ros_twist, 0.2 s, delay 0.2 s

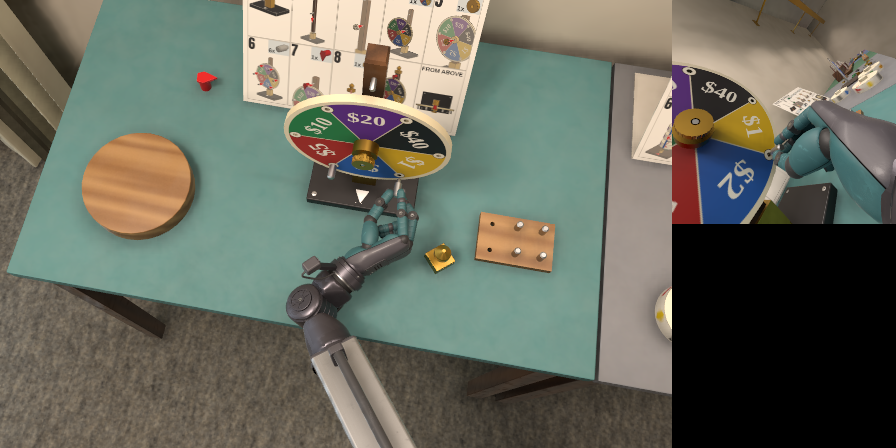R 793 60 133, 96 -28 3, -28 -93 26, 4, tips 15 39 122, 23 60 122, 6 56 123, -8 29 66, -17 31 60. Base. Camera 422 194 1131, 32 -3 -95, -11 -99 0

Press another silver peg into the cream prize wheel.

twist: {linear: {x: 0.000, y: 0.000, z: 0.000}, angular: {x: 0.00, y: 0.00, z: 0.00}}
gripper: {position: 0.000}
thumb: {thumb_x: 0.000, thumb_y: 0.000, thumb_z: 0.000}
index: {index_x: 0.000, index_y: 0.000, index_z: 0.000}
middle: {middle_x: 0.000, middle_y: 0.000, middle_z: 0.000}
ring: {ring_x: 0.000, ring_y: 0.000, ring_z: 0.000}
little: {little_x: 0.000, little_y: 0.000, little_z: 0.000}
cmd_vel: {linear: {x: 0.000, y: 0.000}, angular: {z: 0.00}}
